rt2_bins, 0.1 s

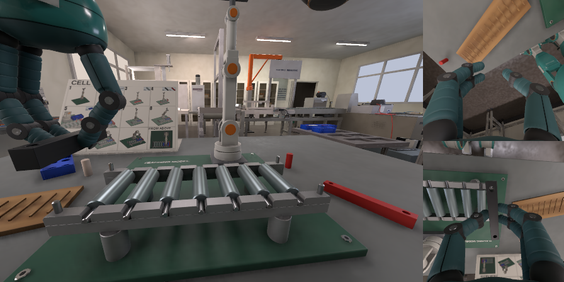R 350 149 127, -1 5 -100, -18 98 5, 10, tips 0 -14 144, 12 13 146, -12 13 146. L 303 399 188, 0 0 -100, -51 -86 0, 31, tips 0 25 145, 12 -24 146, -12 -23 147. Base. Head -2 15. Camera 191 -2 162, 97 -3 -26, -3 -100 0

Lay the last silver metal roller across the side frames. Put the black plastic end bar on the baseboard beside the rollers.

0 128 128 128 128 128 128 255 128 127 129 128 128 127 128 127 127 128 128 128 128 128 128 193 128 128 128 128 128 128 128 128 128 129 134 123 128 128
